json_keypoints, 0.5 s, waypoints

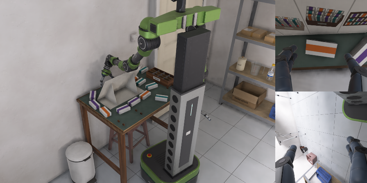R -98 -268 677, -64 -17 -75, 73 18 -66, 126, tips 0 -75 146, 12 74 147, -12 74 147. L 634 276 893, -11 -2 -99, -2 100 -2, 124, tips 0 71 145, 12 -70 147, -12 -70 147. Base. Camera -1218 1221 2168, 68 -48 -55, -57 -82 0
{"right": {"points": [-22.0, -247.4, 767.4, -151.7, -280.8, 725.0, -44.8, -254.7, 628.9], "thumb": [0.0, -74.9, 145.6], "index": [11.5, 73.7, 146.7], "middle": [-11.5, 73.7, 146.7]}, "left": {"points": [647.4, 278.5, 1012.7, 633.0, 347.8, 891.9, 635.2, 203.7, 895.0], "thumb": [0.0, 71.2, 145.4], "index": [11.5, -69.8, 146.5], "middle": [-11.5, -70.3, 146.9]}, "base": [0.0, 0.0, 0.000]}

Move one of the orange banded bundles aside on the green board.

{"right": {"points": [-22.0, -247.2, 767.5, -151.7, -280.6, 725.1, -44.8, -254.4, 629.1], "thumb": [0.0, -74.8, 145.6], "index": [11.5, 73.6, 146.8], "middle": [-11.5, 73.6, 146.8]}, "left": {"points": [639.0, 274.3, 959.3, 636.8, 346.7, 839.5, 631.7, 202.4, 839.4], "thumb": [0.0, 71.4, 145.3], "index": [11.5, -70.1, 146.4], "middle": [-11.5, -70.3, 147.0]}}
